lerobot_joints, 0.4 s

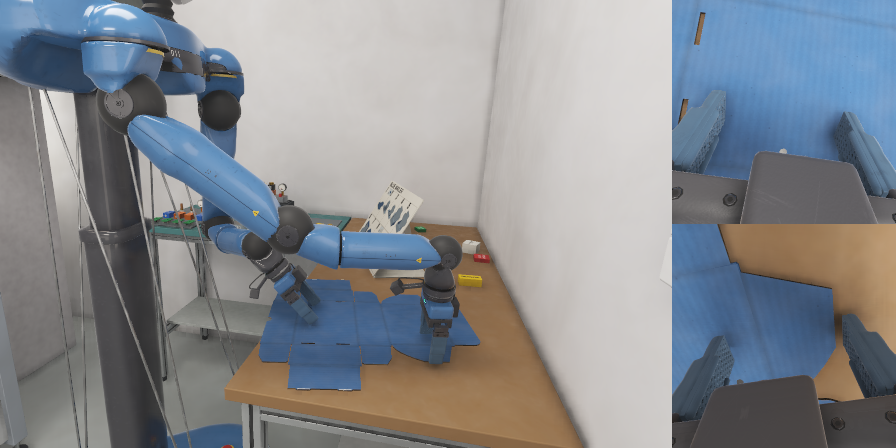R joints -8 45 44 7 -88 3, 669 -108 24, -1 11 -99, 8 -99 -11, 94. L joints -52 -16 118 -33 -78 56, 381 27 21, 65 4 -76, 6 -100 0, 94. Torso joints 707. Base. Camera 512 -944 507, -8 96 -25, 100 9 3
{"right_j1.pos": -7.9, "right_j2.pos": 44.9, "right_j3.pos": 43.7, "right_j4.pos": 6.6, "right_j5.pos": -88.4, "right_j6.pos": 2.9, "right_grip.pos": 100, "left_j1.pos": -51.7, "left_j2.pos": -16.3, "left_j3.pos": 117.8, "left_j4.pos": -33.2, "left_j5.pos": -77.8, "left_j6.pos": 55.6, "left_grip.pos": 100, "t1.pos": 707.5, "forward.pos": 0.0, "left.pos": 0.0, "turn_left.pos": 0.0}

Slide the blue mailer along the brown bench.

{"right_j1.pos": -9.2, "right_j2.pos": 45.2, "right_j3.pos": 41.5, "right_j4.pos": 3.9, "right_j5.pos": -86.3, "right_j6.pos": 4.2, "right_grip.pos": 100, "left_j1.pos": -51.1, "left_j2.pos": -16.4, "left_j3.pos": 117.1, "left_j4.pos": -32.2, "left_j5.pos": -77.0, "left_j6.pos": 54.9, "left_grip.pos": 100, "t1.pos": 707.0, "forward.pos": 0.0, "left.pos": -0.2, "turn_left.pos": 0.0}
